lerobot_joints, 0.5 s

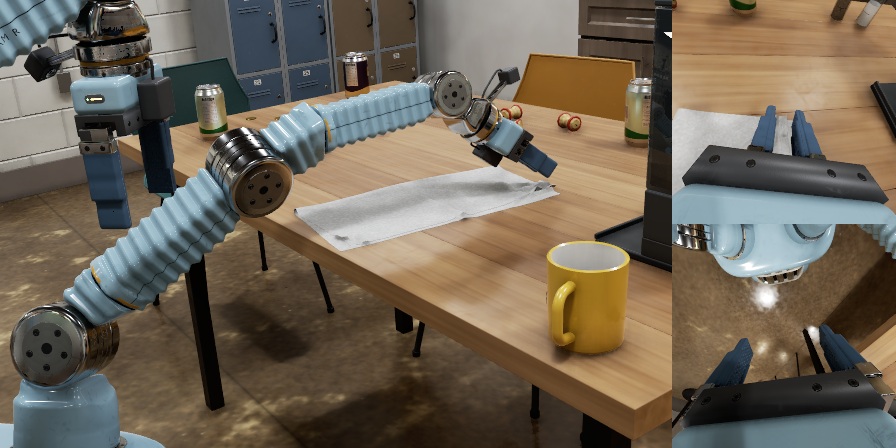R joints -60 18 -5 64 -11 114 51, 313 13 207, 0 0 -100, 0 100 0, 94. L joints 6 44 -52 40 28 43 166, 705 621 49, 66 41 -62, 52 -86 -2, 25. Torso joints 238. Camera 680 -667 439, -23 91 -35, 97 21 -8
{"right_j1.pos": -59.6, "right_j2.pos": 17.9, "right_j3.pos": -5.2, "right_j4.pos": 64.4, "right_j5.pos": -10.9, "right_j6.pos": 113.9, "right_j7.pos": 51.5, "right_grip.pos": 100, "left_j1.pos": 5.7, "left_j2.pos": 43.6, "left_j3.pos": -52.2, "left_j4.pos": 39.6, "left_j5.pos": 28.4, "left_j6.pos": 43.2, "left_j7.pos": 166.5, "left_grip.pos": 27, "t1.pos": 238.4}

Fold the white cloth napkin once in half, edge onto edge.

{"right_j1.pos": -59.7, "right_j2.pos": 17.9, "right_j3.pos": -5.2, "right_j4.pos": 64.4, "right_j5.pos": -10.9, "right_j6.pos": 113.9, "right_j7.pos": 51.5, "right_grip.pos": 100, "left_j1.pos": 6.1, "left_j2.pos": 47.1, "left_j3.pos": -52.8, "left_j4.pos": 37.3, "left_j5.pos": 28.3, "left_j6.pos": 41.8, "left_j7.pos": 169.5, "left_grip.pos": 15, "t1.pos": 238.4}
